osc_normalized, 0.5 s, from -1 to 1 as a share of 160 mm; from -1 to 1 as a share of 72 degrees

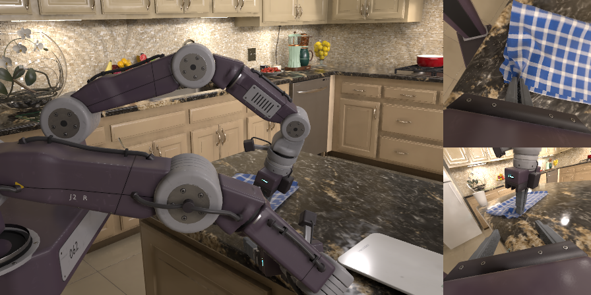R 483 107 33, -23 94 -26, 97 24 0, 88. L 465 256 18, -31 17 -94, 47 88 0, 4. Camera 410 -694 480, -3 96 -28, 100 2 -3

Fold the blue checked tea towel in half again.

[0.002, 0.001, -0.001, 0.000, 0.000, 0.000, -0.60, 0.004, 0.006, 0.006, -0.004, -0.001, 0.001, 1.00]
